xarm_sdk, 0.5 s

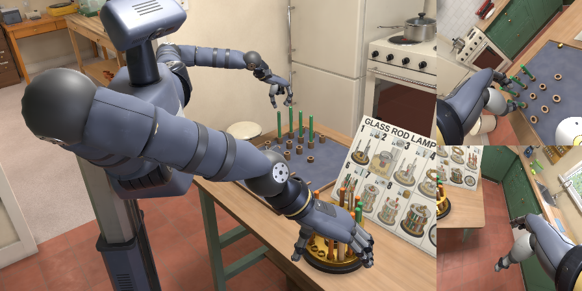R 413 -372 340, 0 0 -100, 100 0 0, 96, tips 15 -12 123, 21 106 124, 4 106 125, -13 107 122, -28 104 102. L 423 580 211, 0 -1 -100, -93 -36 0, 32, tips 15 -23 125, 24 -70 125, 7 -70 125, -10 -40 66, -21 -39 59. Base. Camera 287 -917 892, -8 87 -49, 99 3 -11
right.set_servo_cartesian([413.3, -371.9, 340.0, -180.0, -0.1, 90.0])
right.set_gripper_position(850)
right.move_thumb(14.9, -11.9, 123.1)
right.move_index(21.1, 105.6, 124.2)
right.move_middle(3.9, 106.2, 125.3)
right.move_ring(-12.6, 106.7, 121.6)
right.move_little(-28.2, 104.4, 102.2)
left.set_servo_cartesian([422.6, 580.1, 211.3, 179.9, -0.4, -69.0])
left.set_gripper_position(282)
left.move_thumb(15.2, -23.2, 124.5)
left.move_index(24.2, -70.0, 125.3)
left.move_middle(6.7, -70.3, 125.4)
left.move_ring(-9.9, -39.8, 65.6)
left.move_little(-21.0, -38.6, 59.2)
base.move(0.0, 0.0, 0.0)

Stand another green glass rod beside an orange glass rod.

right.set_servo_cartesian([413.4, -371.9, 340.1, -180.0, 0.0, 90.0])
left.set_servo_cartesian([415.2, 622.3, 169.9, 179.8, -0.3, -65.4])
left.set_gripper_position(284)
left.move_thumb(15.3, -23.1, 124.5)
left.move_index(24.1, -70.1, 125.3)
left.move_middle(6.6, -69.5, 125.4)
left.move_ring(-10.0, -39.7, 65.6)
left.move_little(-20.7, -38.6, 59.2)
